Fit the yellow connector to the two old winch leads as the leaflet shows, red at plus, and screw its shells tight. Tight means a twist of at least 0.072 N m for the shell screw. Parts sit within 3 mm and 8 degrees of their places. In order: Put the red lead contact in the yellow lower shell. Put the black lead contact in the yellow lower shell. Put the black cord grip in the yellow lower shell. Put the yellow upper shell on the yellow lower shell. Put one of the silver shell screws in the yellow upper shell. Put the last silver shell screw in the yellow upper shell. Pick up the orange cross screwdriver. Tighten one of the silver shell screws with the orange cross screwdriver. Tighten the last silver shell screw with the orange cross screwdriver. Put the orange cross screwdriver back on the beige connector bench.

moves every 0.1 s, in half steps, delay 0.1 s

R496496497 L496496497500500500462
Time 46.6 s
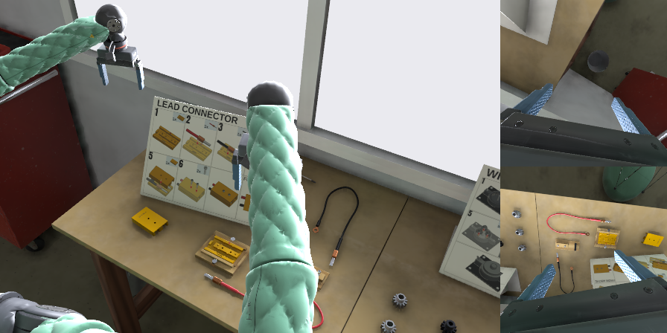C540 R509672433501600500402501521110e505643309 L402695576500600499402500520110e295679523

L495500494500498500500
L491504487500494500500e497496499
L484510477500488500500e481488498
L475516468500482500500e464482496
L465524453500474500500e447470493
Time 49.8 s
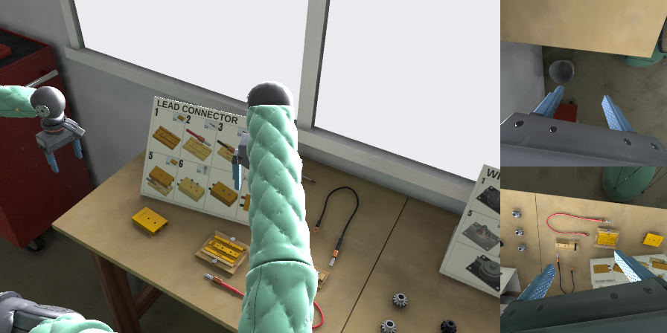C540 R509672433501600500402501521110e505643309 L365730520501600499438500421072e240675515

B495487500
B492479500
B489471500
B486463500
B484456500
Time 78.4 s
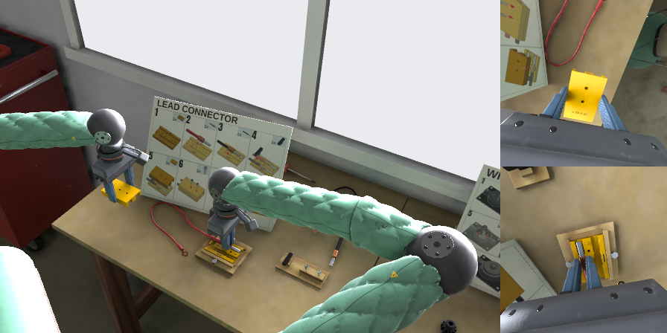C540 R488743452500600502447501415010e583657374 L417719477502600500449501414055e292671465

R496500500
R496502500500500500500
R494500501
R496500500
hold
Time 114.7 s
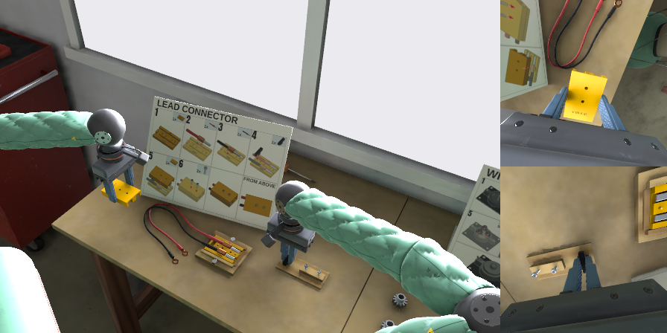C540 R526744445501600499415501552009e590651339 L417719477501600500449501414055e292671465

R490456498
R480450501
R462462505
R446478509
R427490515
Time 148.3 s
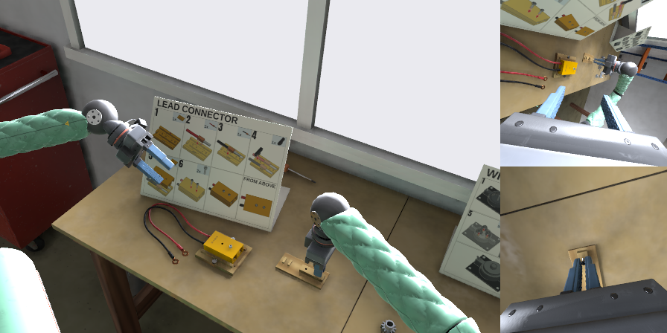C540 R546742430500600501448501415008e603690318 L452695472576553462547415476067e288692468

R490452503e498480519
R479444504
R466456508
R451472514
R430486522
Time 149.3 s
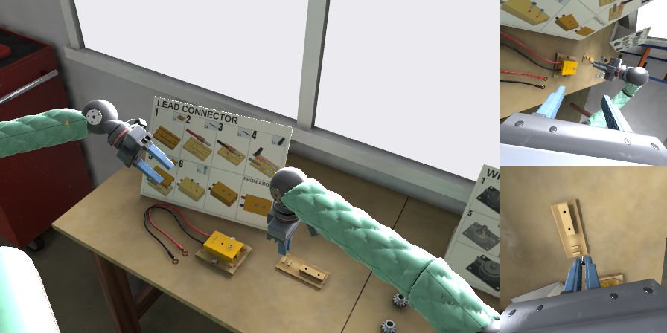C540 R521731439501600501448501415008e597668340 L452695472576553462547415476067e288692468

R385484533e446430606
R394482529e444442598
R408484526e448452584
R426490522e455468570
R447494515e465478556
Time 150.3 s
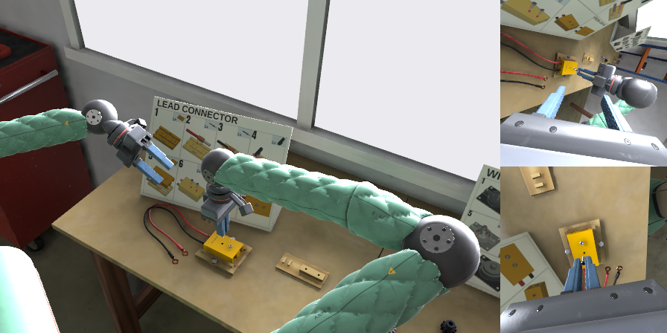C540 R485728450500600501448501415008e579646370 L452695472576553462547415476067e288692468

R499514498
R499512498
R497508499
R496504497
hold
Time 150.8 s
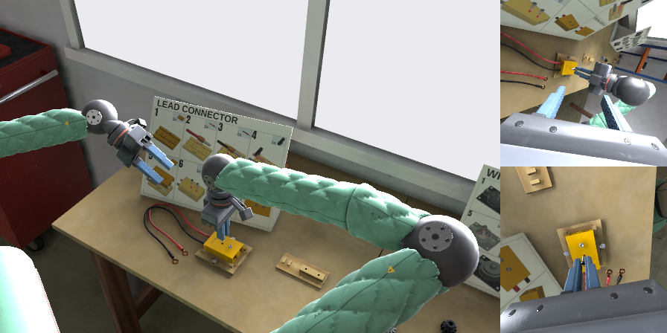C540 R485732450500600501448501414008e579647372 L452695472576553462547415476067e288692468

R499498498
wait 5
R496500497
R496502497
R496504497
R498506496
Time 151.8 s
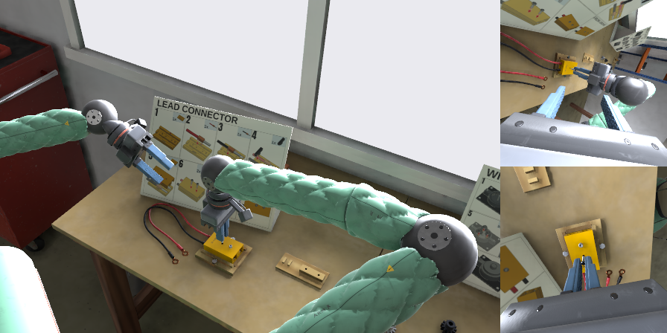C540 R484733450500600501448501414008e579647372 L452695472576553462547415476067e288692468

R498508496
R499508498
R499506498
R499506498
R499506498
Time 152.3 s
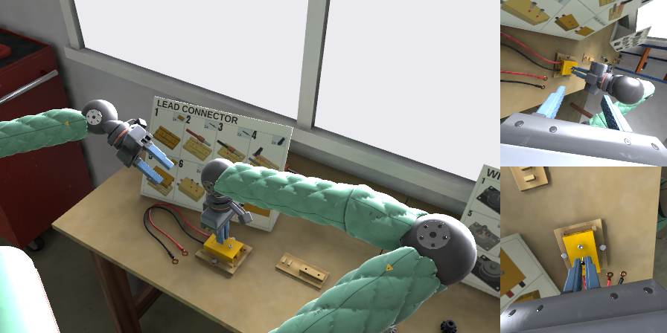C540 R484735450500600501448501415008e579648373 L452695472576553462547415476067e288692468

R499508498
R497508499
R497506499
R499504498
hold
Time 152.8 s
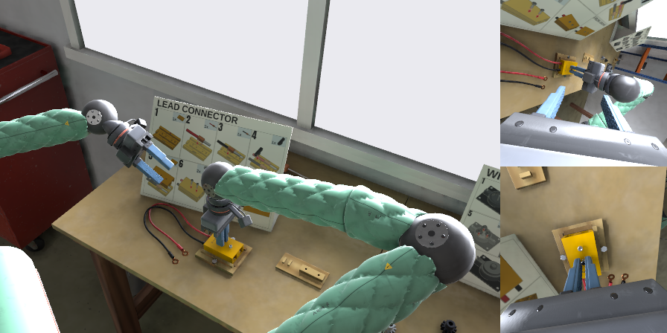C540 R484738450500600501448501415008e579648374 L452695472576553462547415476067e288692468

hold
hold
R499496498500500500540
R497496499500500500540
R497496499500500500540
R498496496500500500536
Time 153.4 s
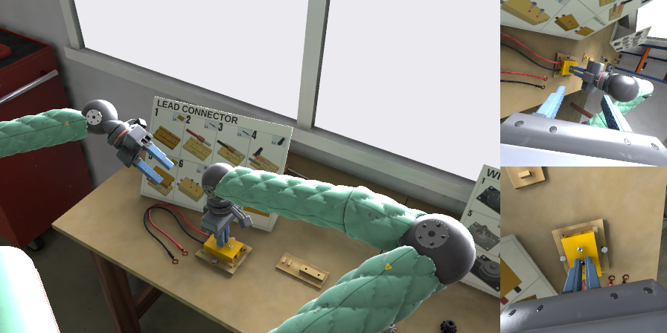C540 R484738450500600501448501415016e579649374 L452695472576553462547415476067e288692468

hold
R499498498
hold
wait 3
R499494498
R498482496e499504507
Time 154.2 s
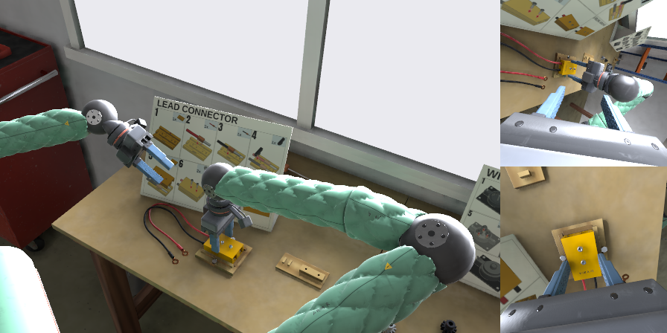C540 R484738450500600501448501415052e579649374 L452695472576553462547415476067e288692468

R500468496e498500501
R504450500500504500500e498494492
R513442503500510500500e499490485
R528452506502522504500e509500478
R543470510503532505500e518510473
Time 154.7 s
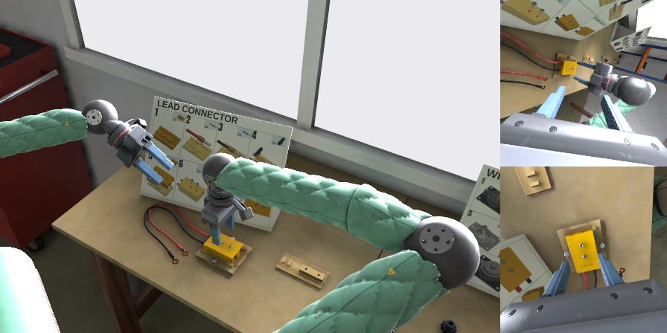C540 R485731450500600501447501415052e579647370 L452695472576553462547415476067e288692468

R562484516504546507500e526522467
R575490525503558510500e529528461
R596488530503574514500e533536450
R607486531502584517500e535538444
R616484531500588518500e534540447
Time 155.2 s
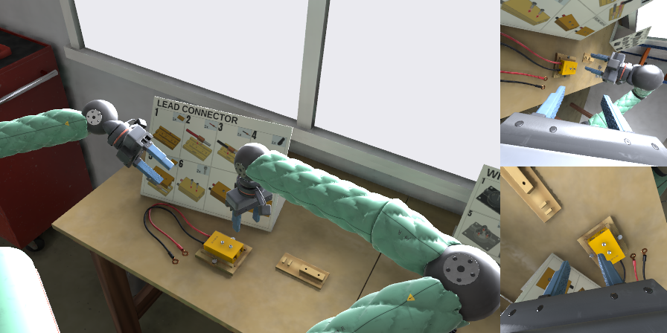C540 R499725455494600504418498442052e587652357 L452695472576553462547415476067e288692468

R618484535498590519500e527538455
R613488542496590522500e520532470
R601490550495588525500e512526485
R590490555494588528500e508518498
R576492558494586528500e504512507
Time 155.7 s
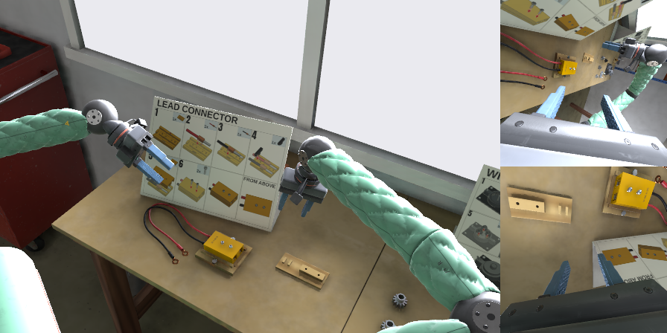C540 R531722469480597513406477526052e594662344 L452695472576553463547415476067e288692468

R561490563493582530500
R547492571492580533500
R535496579489578532500
R527500585488576533500
R523500587483576533500
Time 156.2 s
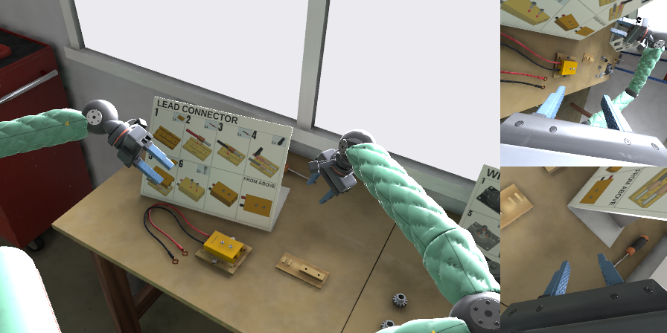C540 R548720487467591525457462582052e594662347 L452695472576553463547415476067e288692468

R522500583479572533500
R515498584474570533500e470488587
R508500583473564531500e464492594
R494502581474554529500
R478506581476546523500
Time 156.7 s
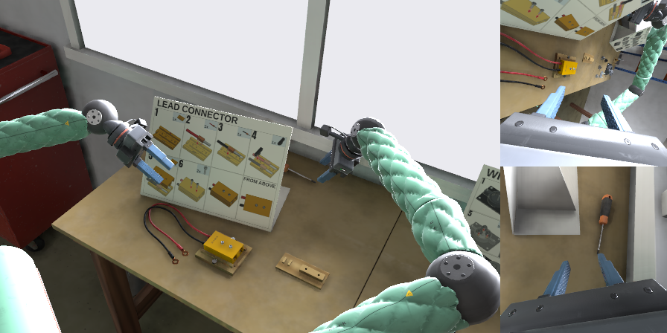C540 R556722510459586530526479594052e588658364 L452695472576553463547415476067e288692468

R459512574479534517500
R443516569485524514500
R434518560493514508500e466526584
R432518552497508504500e472532574
R437514540498504501500e471524566
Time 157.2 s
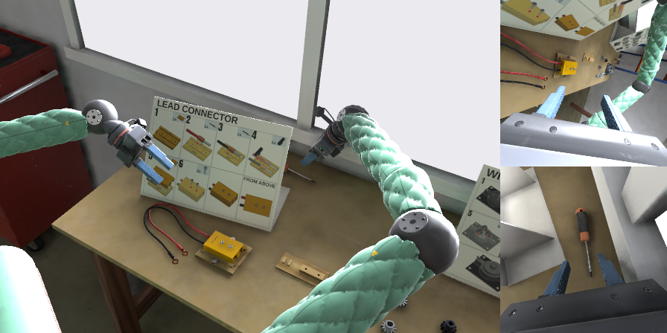C540 R546726529454584529553500585052e578657385 L452695472576553462547415476067e288692468

R446510534
R461504524
R478502513
R491500504
hold
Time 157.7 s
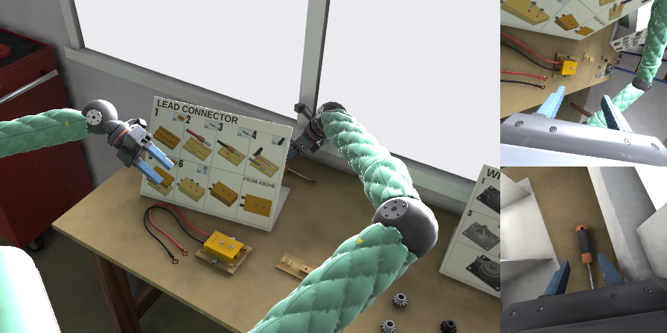C540 R535729537454584529555501584052e573658394 L452695472576553462547415476067e288692468

hold
hold
R493502495500500500512
R486508494
R482514496
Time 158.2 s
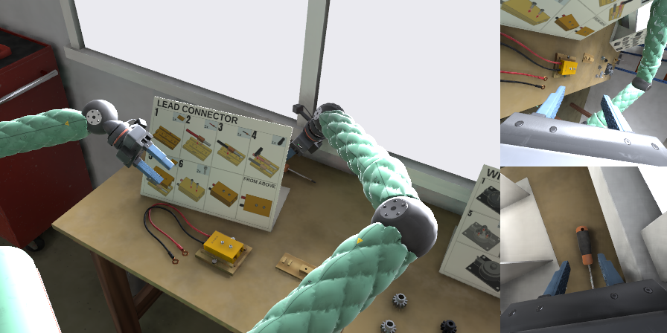C540 R534731538454584530555501583052e573658394 L452695472576553462547415476067e288692468

R479522499
R476532505
R475540513
R476540514
R477536512500502500500
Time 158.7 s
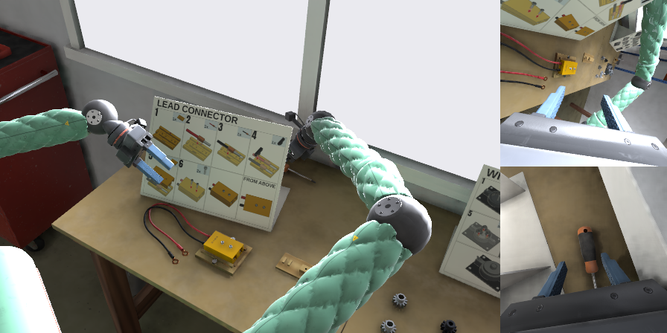C540 R529739539454584529555501584064e571660397 L452695472576553463547415476067e288692468

R481522507
R488514504
R493510504
R493508504
R492508502
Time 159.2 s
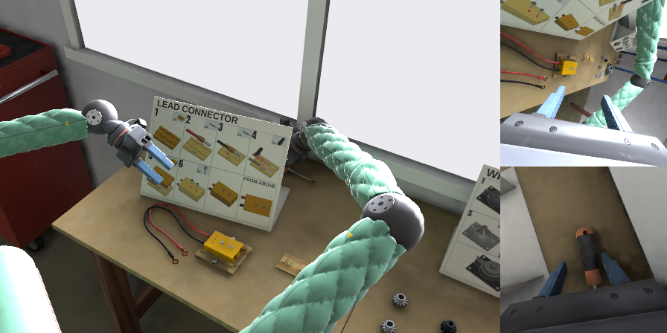C540 R525745542454584529556501583064e570663401 L452695472576553462547415476067e288692468

R494506501
R496504500
R496500500
hold
hold
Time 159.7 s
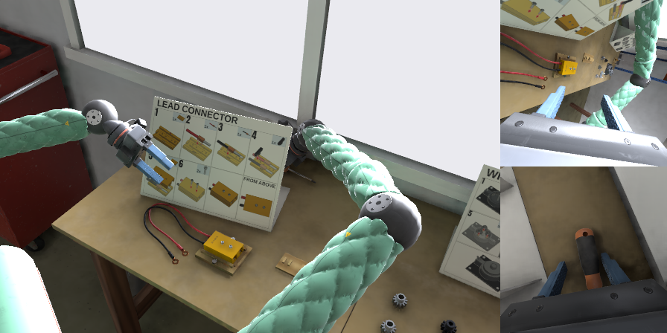C540 R524747542454584530556501583064e569664402 L452695472576553462547415476067e288692468

hold
R499496498499500498460 L499498498500500500487
R499496498499500498460
R497496499499500498460
R499498498500500500460 L496496497
R499496498500500500468
hold
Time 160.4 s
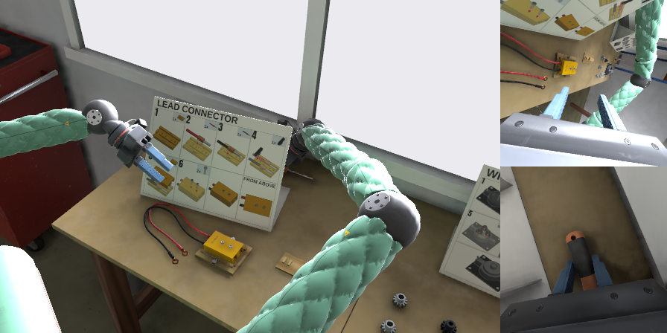C540 R524747542455584529556501583032e569663403 L452695472576553462547415476054e288692468

R504488494
R508476489
R517454480
R524438472
R531434469
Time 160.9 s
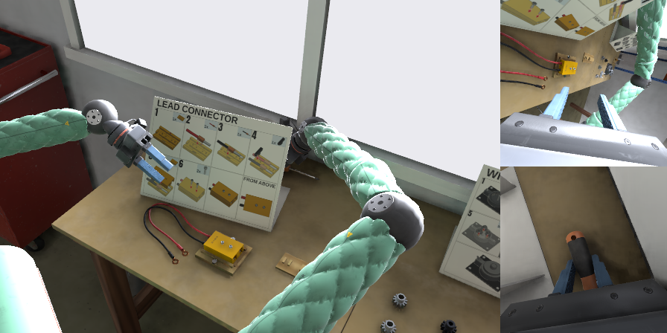C540 R526743541455584529556501583032e570661400 L452695472576553462547415476054e288692468

R536444469
R543458469
R549470469
R560474463
R573468454
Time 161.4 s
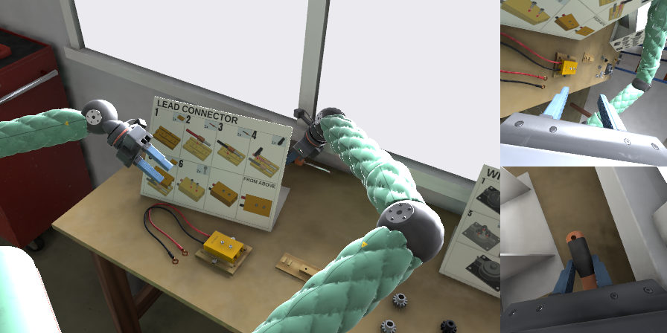C540 R535732534455584529556501583032e575658390 L452695471576553462547415476054e288692468

R577464439
R572464426501500502500
R561464413502500504500
R549466401503498505500 L497498499
R530470391503498505500
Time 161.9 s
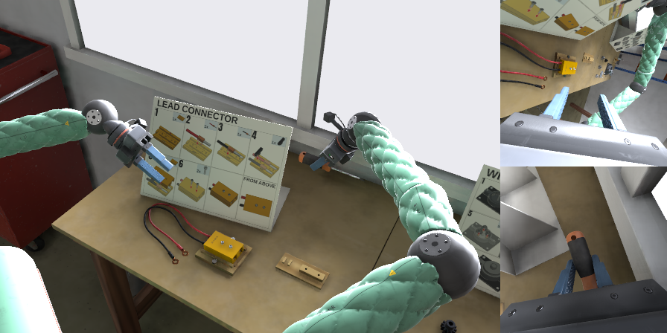C540 R554724519454583530556501583032e585659371 L452695471576553462547415476054e288692468

R512472386504496507500
R494474382504496507500
R481476382504496509500e537550401
R466474387504496509500e533556405
R454474395505496511500
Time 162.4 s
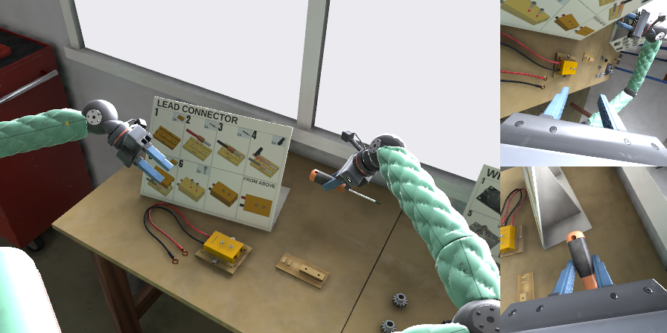C540 R558717488448579533554501584032e597667341 L452695471576553462547415476054e288692468

R438470408506496513500 L503496496
R426468421507496514500 L506496495
R410468438507494514500 L517492489
R395470452508494516500 L525490483
R379468465509494518500 L540486478
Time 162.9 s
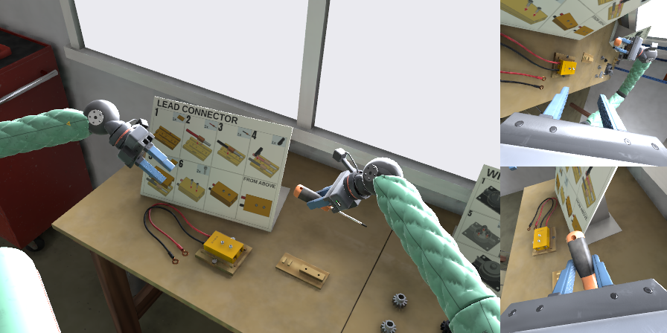C540 R542711466439571536551501586032e602681320 L454695471576553462547415476054e289692469

R373466470509494518500e500498509 L548484476
R370468474509494518500 L561478469
R372474477509496518500 L565478465
R386474479510496515500 L563480464
R399478477509496513500 L553482467
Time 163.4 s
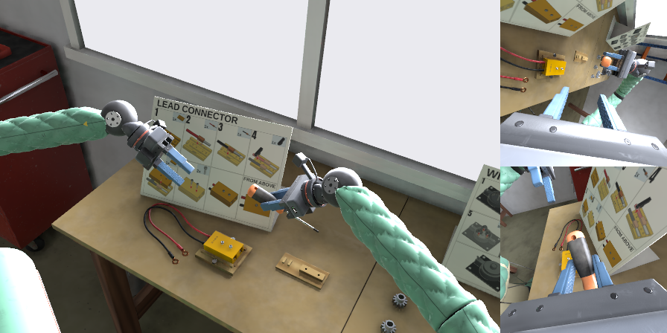C540 R514705460429559537547501588032e602681321 L466691465576553462548415476054e302686473

R420480480506496513500 L540484473
R436482483504498509500 L531486478499498498500e536484509
R458486488503498505500 L520492486
R470492490502498504500 L511492490
R484496495 L504496496500500500500
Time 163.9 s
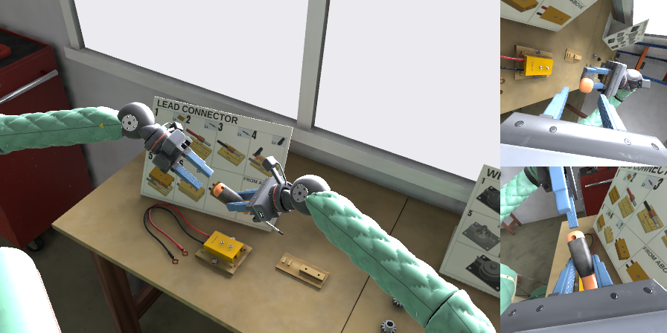C540 R492700455422549539545501589032e601676324 L478688458576553463547415477054e311680475

hold
hold
L496498497
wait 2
L500500496504494500500
L504504491508488498500
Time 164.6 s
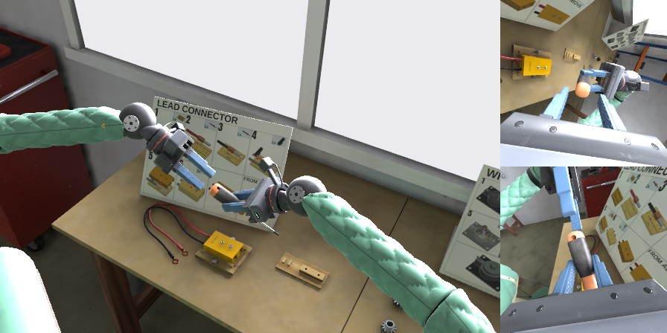C540 R490700455421548538544501590032e600676324 L479688457576553463547415477054e312680475

L508506485510484497500
L511508486509486496500
L517512489
L525516492
L533520490
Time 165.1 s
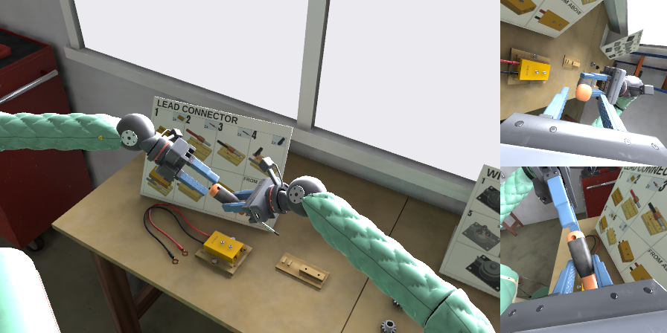C540 R490700455421548538544501590032e600676324 L482690455581553474548416476054e311672473

L538522486
L535520485500498500500
L529516486
L519510488
L512508492
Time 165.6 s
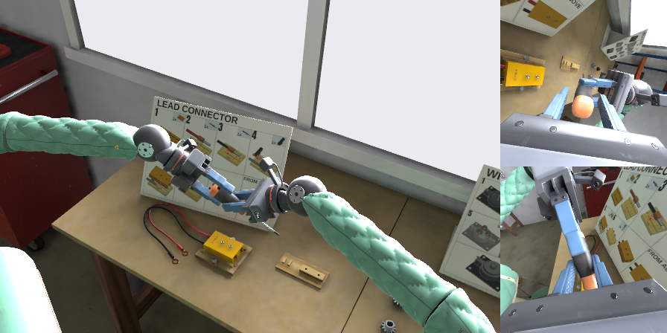C540 R490700455421548538544501590032e600676324 L491696452581553474548416477054e320671475

L505502497
hold
hold
hold
L496498497500500500460
L496498497500500500460
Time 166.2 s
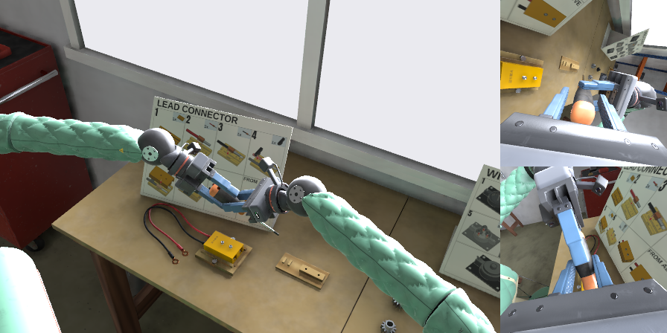C540 R490700455421548538544501590032e600676324 L493697452581553474548416476054e322670475

L497496499500500500460
L497496499500500500460
L497496499502500499490
L497496499502500499490
R498496496500500500500 L496496497500500500490
hold
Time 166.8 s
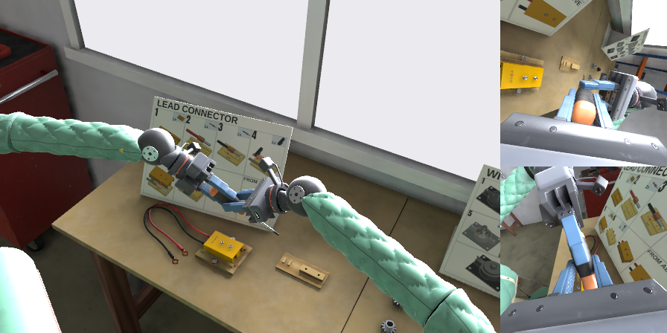C540 R490700455421548539544500590032e600676324 L493697452580554474549416476029e322670475

hold
hold
hold
R497498499500500500518 L497496499
hold
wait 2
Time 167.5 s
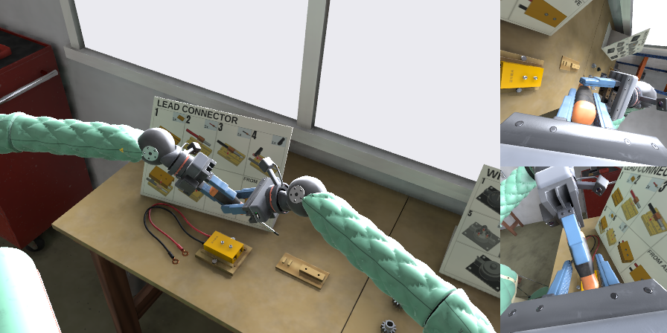C540 R490700455421548538544500590050e600676324 L493697452580554474549416476029e322670475

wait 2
R502492495
R512482492
R526468485e505524484
R542454477
R546450472
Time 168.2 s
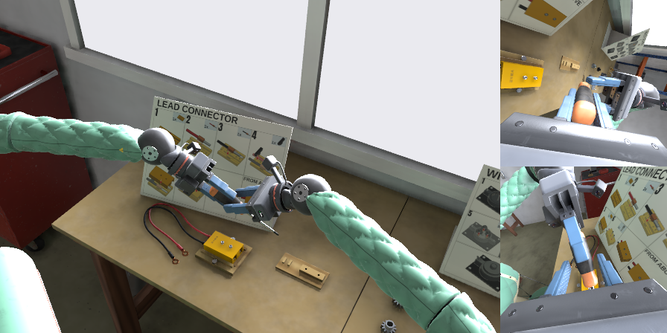C540 R493697454421548539544501590050e601679321 L493697452580554474549416476029e322670475

R544454476500496500500 L498496496499496503500
R529478486500492500500 L498498496496492511500
R514506497501486502500 L498496496496488520500
R504532504499480503500 L499494498494482528500
R503550510499474503500 L500490496493476535500e547396465
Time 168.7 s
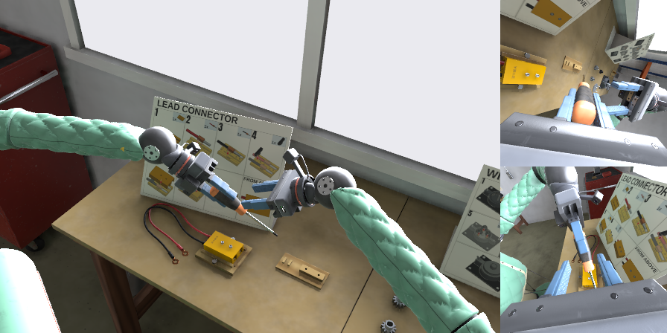C540 R502690449419547534539500592050e602685316 L493698451577559477556419481029e323664473

R502564513500468504500 L499490494492472547500
R502576513502462504500 L497488490495466556500
R501576511500462504500e496490572 L496488493497468557500
R498562510500468504500e497504569 L495488494500474549500
R498554510499474503500e500520563 L493490495501478542500
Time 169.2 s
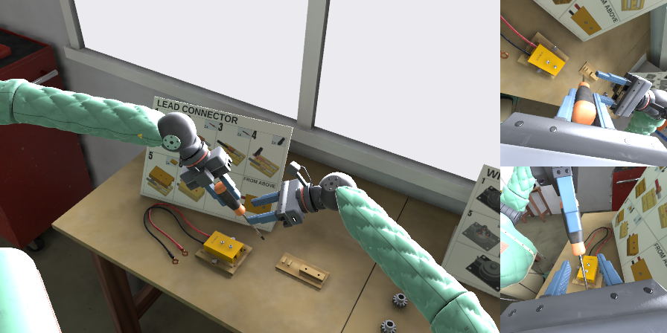C540 R503706452411545512514501599050e602682328 L494697451555583489584445501029e338633460

R500550509501476502500e501528560 L493488495503480541500
R499554507501474502500e498528564 L493486495504482543500
R498556505502472504500e496528567 L494486492505482542500
R496548506501476502500e496522558 L495488494505486538500
R496536504501482502500e494514550 L495488494505488531500
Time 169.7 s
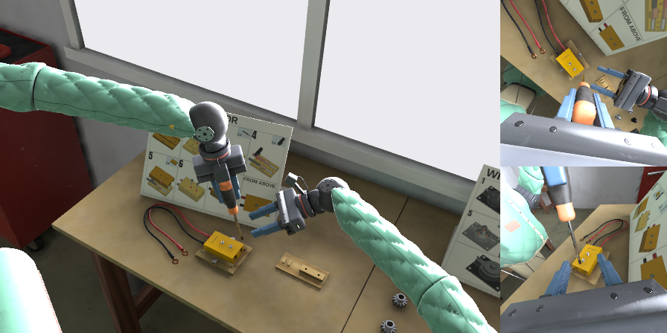C540 R503721455410542490489501599050e602689342 L492695450520598498597481517029e356618447

R489524501500488500500e494508537 L496496496504494521500
R484516499500494500500 L496500496503496510500
R479508497 L496508500
R475508495 L496512502
R469510491500500500500 L497516499
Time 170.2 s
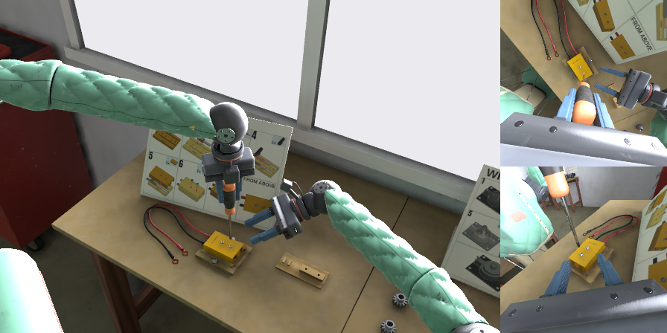C540 R501729455411541479477500597050e601691349 L492695450500600502597500525029e365613442

R464510487 L499514498
R462512486 L498510496
R460512487 L498506496
R463510489
R466508490
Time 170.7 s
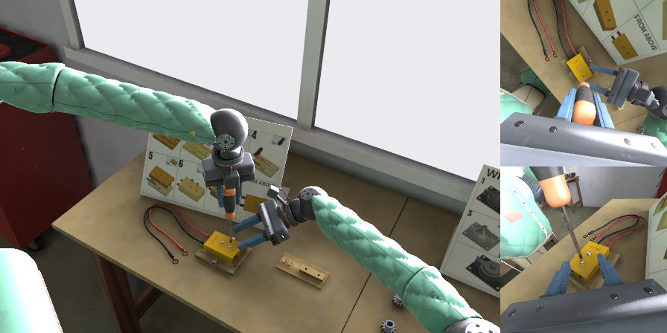C540 R492733453411541479477500597050e600690351 L492699450500600502597500525029e366614443

R475506495
R479504495
R487502496
R491500496
hold
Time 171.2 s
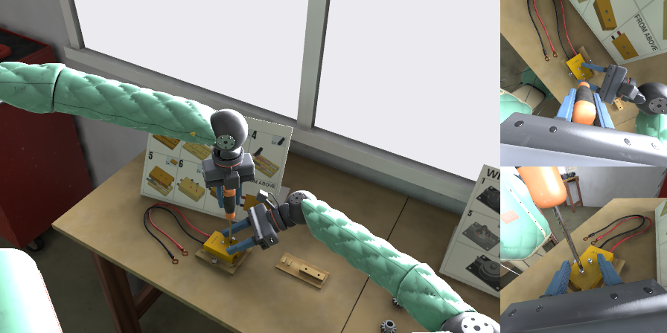C540 R486735452411541479477501597050e600690354 L492699450500600502597500525029e366615443

hold
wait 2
R497500499
R497502499
R499502498
R499500498
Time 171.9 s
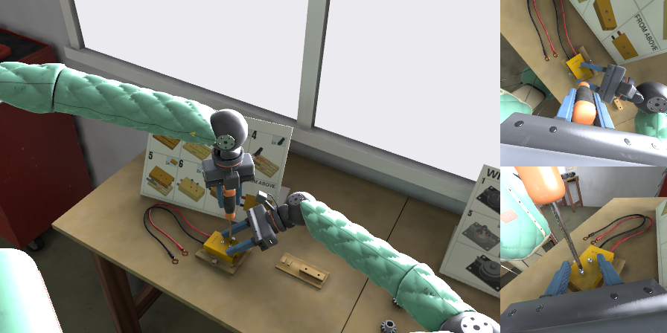C540 R485736451411541479477501597050e600690354 L492699450500600502597500525029e366615443

R497502499
hold
hold
L494500496
R499502498 L493502495500502500500
L493508495500512500500
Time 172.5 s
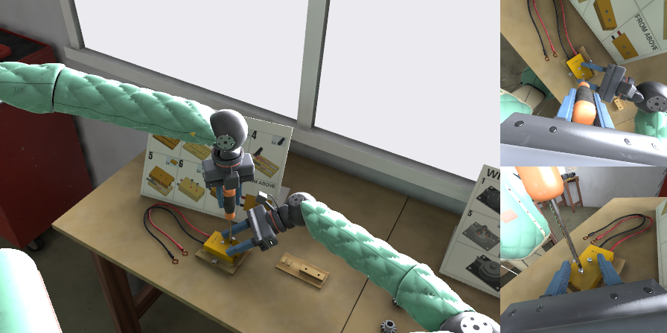C540 R486736452411540479477500597050e600690354 L491699450500600502597500525029e366615443

L496512497500528500500
L498508501500566500500
L498504501500602500500e505564563
R497502499 L501504502498624501500e505576567
L502504499498628501500e506580566
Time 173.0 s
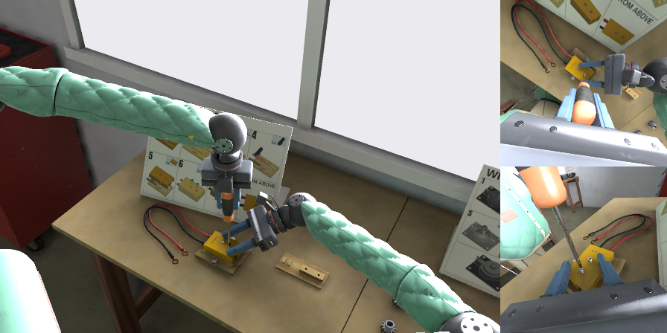C540 R486736451411540479477500597050e600690354 L491700449500600502598500482029e365621450

L502504499497626499500e506586562
L500504496497624499500e506582557
L500504496497628499500e509584554
L503504496496628500500e514582549
R496500497 L501504497496624500500e515578544
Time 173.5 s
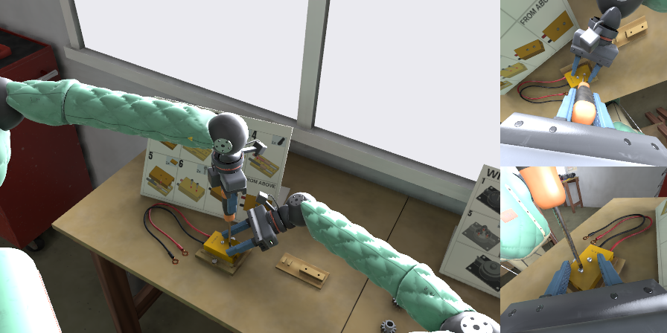C540 R486736452411540479477500597050e600690354 L491700448501600502536502407029e365638463

L499504494497622499500e516576541
L499504494497622499500e514574538
L498500496498620501500e517568529
L498500496498622501500e518566527
L496498493500620500500e517560525
